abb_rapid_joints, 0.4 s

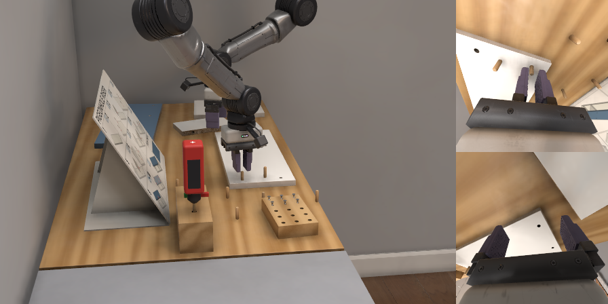R joints 3 13 -77 84 7 -72 46, 151 -2 847, 0 0 -100, 48 -88 0, 94. L joints -28 39 -75 91 -24 -49 60, -129 222 837, 0 0 -100, 56 83 0, 16. Torso joints 742. Base. Camera -1131 1452 1477, 61 -71 -36, -76 -65 -1
T_ROB_R: MoveAbsJ [3.4,13.2,-76.7,84.0,6.7,-72.2,46.4], vmax, fine, tool0;
T_ROB_R: g_MoveTo 94.0;
T_ROB_L: MoveAbsJ [-28.3,39.3,-74.9,90.8,-24.2,-49.5,59.7], vmax, fine, tool0;
T_ROB_L: g_MoveTo 15.9;
Set_torso [742.1];
Set_base [0.0,0.0,0.0];

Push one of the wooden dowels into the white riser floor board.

T_ROB_L: MoveAbsJ [-28.3,39.3,-74.9,90.9,-24.2,-49.5,59.7], vmax, fine, tool0;
T_ROB_L: g_MoveTo 0.2;
Set_base [-0.1,0.0,0.0];
